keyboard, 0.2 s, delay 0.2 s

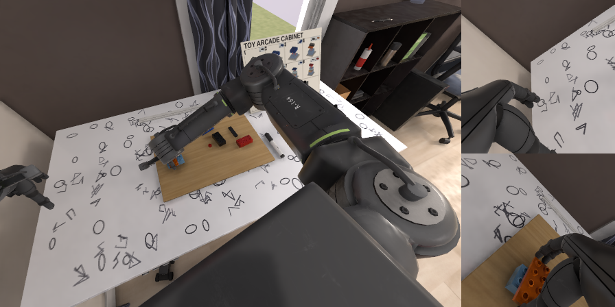R -223 533 351, 0 100 0, -47 0 89, 69, tips 13 -1 104, 20 81 105, 5 81 105, -9 34 55, -18 33 50. L -440 381 161, 0 100 0, 68 0 -73, 81, tips 12 8 104, 20 -86 105, 5 -87 105, -9 -34 55, -18 -33 50. Base. Head -33 55. Camera 1283, 0 82 58, 100 0 0

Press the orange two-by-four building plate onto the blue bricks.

R> x23 thumb 0 -2 0 index 0 1 0 middle 0 -3 0
